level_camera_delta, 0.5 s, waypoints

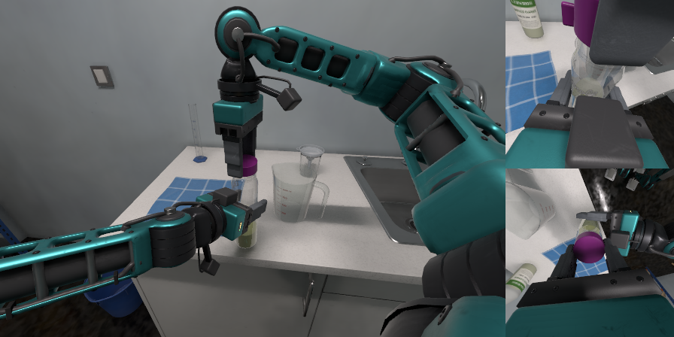R -21 192 348, 0 100 1, -37 1 -93, 51. L -9 299 361, 50 34 80, 85 1 -53, 58. Camera 440, 0 51 86, 100 0 0

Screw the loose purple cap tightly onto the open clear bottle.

R500506500500500500490 L498501501499500500490
